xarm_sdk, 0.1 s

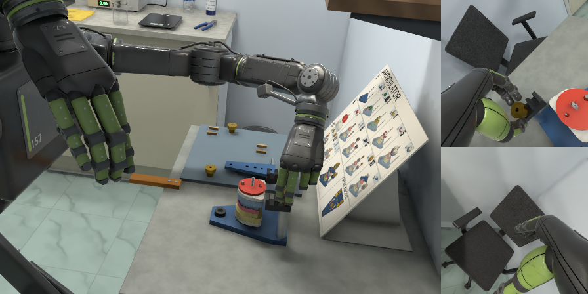R 357 -310 379, 0 0 -100, 86 -51 0, 96, tips 15 -12 123, 21 106 124, 4 106 125, -13 107 122, -28 104 102. L 581 42 124, 2 -2 -100, 10 100 -2, 27, tips 15 -26 124, 24 -68 125, 6 -67 125, -10 -43 56, -22 -42 51. Base. Camera 583 -726 645, -16 85 -49, 97 22 7
right.set_servo_cartesian([356.7, -309.9, 378.7, 180.0, 0.0, 59.6])
right.set_gripper_position(850)
right.move_thumb(15.0, -12.0, 123.1)
right.move_index(21.1, 105.7, 124.2)
right.move_middle(4.0, 106.2, 125.3)
right.move_ring(-12.5, 106.7, 121.6)
right.move_little(-28.1, 104.4, 102.2)
left.set_servo_cartesian([580.9, 41.8, 123.6, -179.0, 1.0, 174.4])
left.set_gripper_position(240)
left.move_thumb(15.0, -25.7, 123.8)
left.move_index(23.6, -68.2, 124.9)
left.move_middle(5.8, -67.3, 125.0)
left.move_ring(-10.1, -43.3, 55.9)
left.move_little(-21.8, -41.6, 51.0)
base.move(0.0, 0.0, 0.0)

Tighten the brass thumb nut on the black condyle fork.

right.set_servo_cartesian([356.9, -309.9, 378.6, 179.9, 0.0, 59.6])
left.set_servo_cartesian([580.8, 42.4, 123.5, -178.8, 0.5, 188.9])
left.set_gripper_position(233)
left.move_thumb(15.0, -26.6, 123.6)
left.move_index(23.6, -68.4, 124.9)
left.move_middle(5.8, -67.5, 125.0)
left.move_ring(-10.3, -43.5, 55.7)
left.move_little(-21.2, -41.0, 51.7)
base.move(-0.1, 0.0, 0.0)
